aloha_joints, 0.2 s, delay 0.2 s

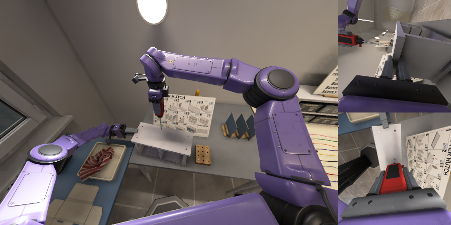R joints 115 20 79 85 78 111 -45, 500 -31 383, -1 0 -100, 95 -31 -1, 46. L joints 76 28 50 48 61 -109 -7, 531 119 164, -24 -97 0, 0 0 -100, 16. Torso joints 845. Base. Head -10 48. Camera 127 -14 759, 66 -12 -74, -17 -98 0
[1.328, 0.484, 0.874, 0.832, 1.063, -1.896, -0.122, 0.17, 2.013, 0.346, 1.385, 1.489, 1.369, 1.929, -0.779, 0.49, 0.845, 0.000, 0.000, 0.000, -0.176, 0.839]

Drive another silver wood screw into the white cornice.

[1.320, 0.479, 0.877, 0.820, 1.067, -1.905, -0.117, 0.00, 1.975, 0.075, 1.369, 1.135, 1.375, 1.944, -0.870, 0.38, 0.845, 0.000, 0.000, 0.000, -0.175, 0.839]
